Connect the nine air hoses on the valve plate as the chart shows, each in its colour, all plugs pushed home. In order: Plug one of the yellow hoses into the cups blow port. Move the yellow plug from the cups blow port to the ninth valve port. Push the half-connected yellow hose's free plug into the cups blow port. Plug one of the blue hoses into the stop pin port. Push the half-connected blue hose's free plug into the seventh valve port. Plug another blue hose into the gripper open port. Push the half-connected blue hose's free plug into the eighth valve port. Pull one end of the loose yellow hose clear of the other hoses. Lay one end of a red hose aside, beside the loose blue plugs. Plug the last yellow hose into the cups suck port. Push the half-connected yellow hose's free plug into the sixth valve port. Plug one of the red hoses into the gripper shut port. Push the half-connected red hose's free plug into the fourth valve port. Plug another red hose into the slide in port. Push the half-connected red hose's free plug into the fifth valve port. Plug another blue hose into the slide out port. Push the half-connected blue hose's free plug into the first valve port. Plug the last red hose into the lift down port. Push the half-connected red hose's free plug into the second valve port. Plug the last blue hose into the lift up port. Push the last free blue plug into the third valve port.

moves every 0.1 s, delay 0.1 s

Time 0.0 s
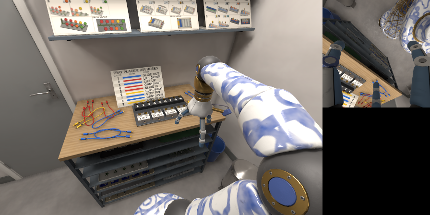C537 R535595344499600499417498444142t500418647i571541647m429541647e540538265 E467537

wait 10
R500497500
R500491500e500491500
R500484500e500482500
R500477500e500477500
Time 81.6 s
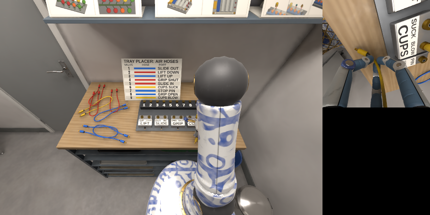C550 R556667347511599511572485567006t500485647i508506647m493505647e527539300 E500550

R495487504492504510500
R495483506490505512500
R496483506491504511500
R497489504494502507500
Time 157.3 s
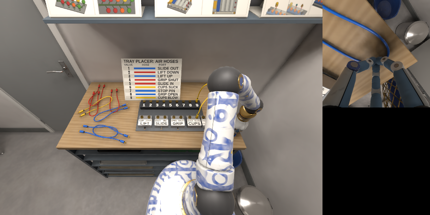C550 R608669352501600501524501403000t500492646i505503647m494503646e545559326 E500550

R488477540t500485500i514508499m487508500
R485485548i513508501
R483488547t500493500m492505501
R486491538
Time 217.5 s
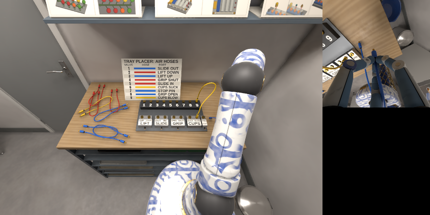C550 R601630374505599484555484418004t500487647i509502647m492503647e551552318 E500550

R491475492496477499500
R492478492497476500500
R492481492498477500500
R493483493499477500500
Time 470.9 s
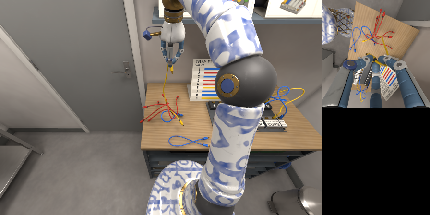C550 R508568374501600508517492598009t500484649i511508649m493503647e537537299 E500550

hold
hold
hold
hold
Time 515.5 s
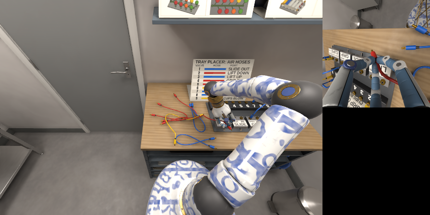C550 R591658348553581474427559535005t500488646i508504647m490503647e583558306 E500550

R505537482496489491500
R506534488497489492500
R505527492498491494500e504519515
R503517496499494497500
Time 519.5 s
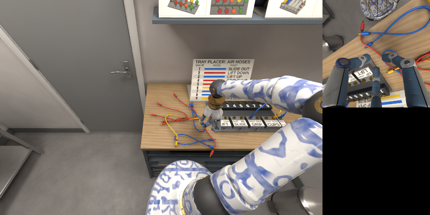C550 R563649347506600493454509588030t500477646i520512646m481511646e582545286 E500550

hold
hold
hold
R479512491502513500500
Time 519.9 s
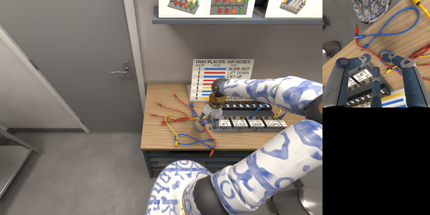C550 R561648348503600493457507590030t500477646i520512646m481511646e582546285 E500550

R459524483503525500500
R450529479503531500500
R453528479503530501500
R462523482502525502500e480496513
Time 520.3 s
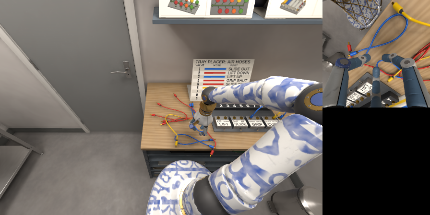C550 R546658342501600496491504599030t500477646i520512646m480511646e571541291 E500550

R472516486502518502500e486498510
R485509492501510501500
hold
R499500499
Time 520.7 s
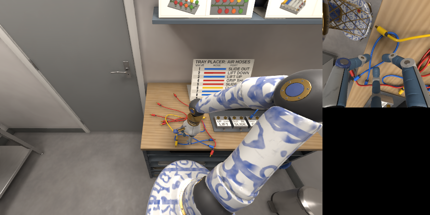C550 R536664337500600498513502599030t500477646i520512646m480511646e567541294 E500550

hold
Rt500488500i497498500m503498500
Rt500487500
hold
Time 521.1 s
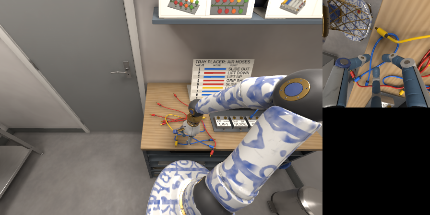C550 R536664337499600498513502599032t500472647i519511646m481511646e567541294 E500550

hold
hold
hold
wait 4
R484500501501501500500
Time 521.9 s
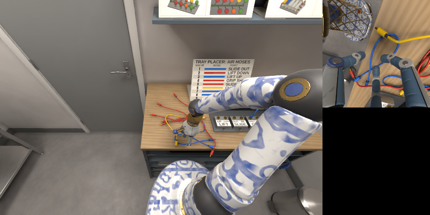C550 R536664337499600498513502599034t500464647i517510646m483509646e567541294 E500550

R469501503502501500500
R463507504503501500500
R468512503502501500500
R481509501
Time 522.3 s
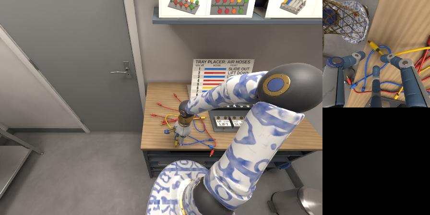C550 R522667338500600501514499599034t500464647i517510646m483509646e559541301 E500550

R493503500
hold
hold
hold
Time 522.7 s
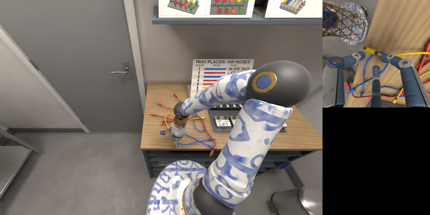C550 R520668338499600501514499599034t500464646i517510646m483509646e558542302 E500550

hold
hold
hold
hold
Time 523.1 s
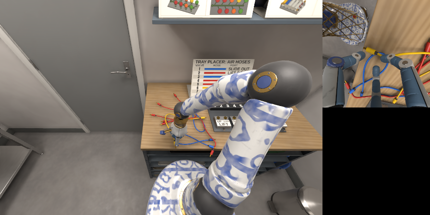C550 R520668338499600501514499599034t500464647i517510646m483509646e558542302 E500550

hold
hold
hold
hold
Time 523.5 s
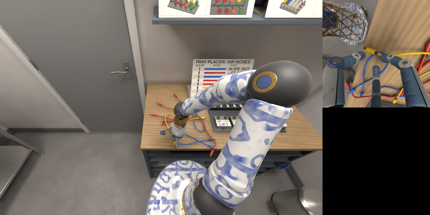C550 R520668338499600501514499599034t500464647i517510646m483509646e558542302 E500550

R497497501
R494495501
R495496500
hold
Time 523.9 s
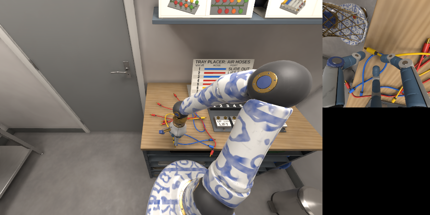C550 R519666339499600501514499599034t500464647i517510646m483509646e557541302 E500550

hold
hold
R500495501e503499497
R500492501500499500500e504498494
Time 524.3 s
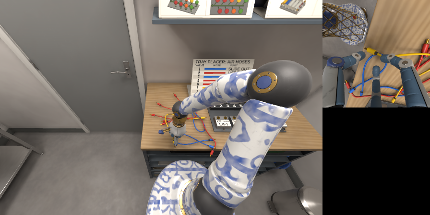C550 R519666339499600501514499599034t500464647i517510646m483509646e558541301 E500550

R499494501500493500500e504500497
R498498501500486500500e505503502
R497500502500483500500
R496501502500482500500
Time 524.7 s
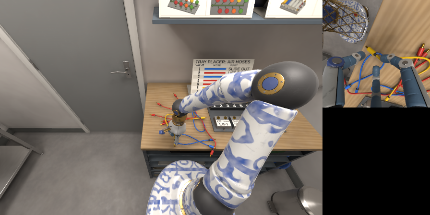C550 R518664339499600501498499600034t500464646i517510646m483509646e560542301 E500550

R495501502500482500500
R496501502500484500500
R498501501500490500500
hold
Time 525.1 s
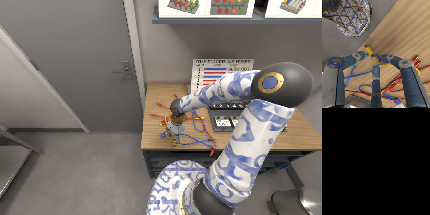C550 R516665339499600501476499597034t500464647i517510646m483509646e561544303 E500550

hold
R501501499500504500500
R502502498500508500500
R503503498500510500500
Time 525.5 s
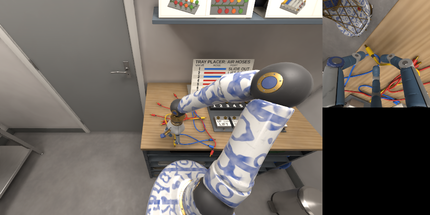C550 R517665339499600501481499598034t500464646i517510646m483509646e560543303 E500550

R503504499500510500500
R502508500500507500500e500503505
R501512500e500506509
R501514500e499506511
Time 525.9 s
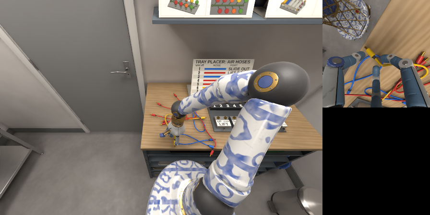C550 R517668339499600501491499600034t500464647i517510646m483509646e560544305 E500550

R501513499e498505511
R500508500e498503506
Re499501502
hold
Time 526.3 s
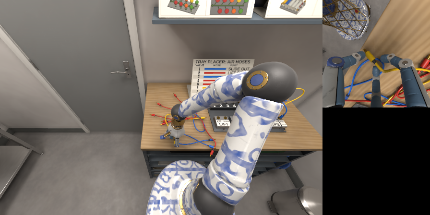C550 R518672339499600501491499600034t500464647i517510646m483509646e559546308 E500550

hold
Ri496498500m504498500
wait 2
Ri496498500m504498500
Ri496498500m504498500
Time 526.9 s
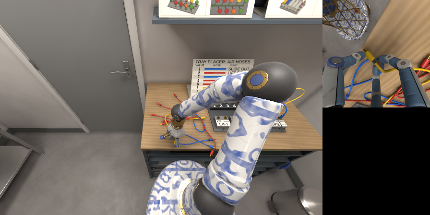C550 R518672339499600501491499600028t500464647i513508646m487508646e559546308 E500550

hold
Ri497498500m504498500
Ri497498500m504498500
Ri497498500m503498500
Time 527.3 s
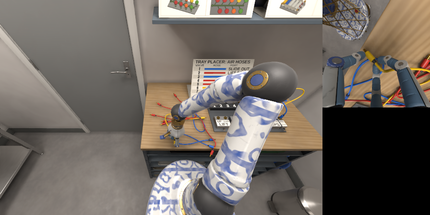C550 R518672339499600501491499600022t500464646i510506646m491505647e559546308 E500550

hold
hold
hold
R500499501491500499500
